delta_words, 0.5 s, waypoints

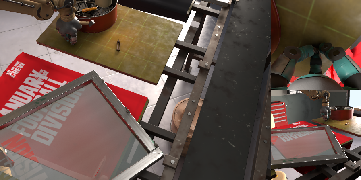R -233 980 977, 0 100 0, -48 0 -88, 8, tips 0 -14 117, 16 9 122, -10 6 120. Camera 1001, 5 81 58, 100 -6 0

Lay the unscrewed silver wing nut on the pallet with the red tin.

R down 1 tipaway 0 open 26t500486502i513507497m482511498
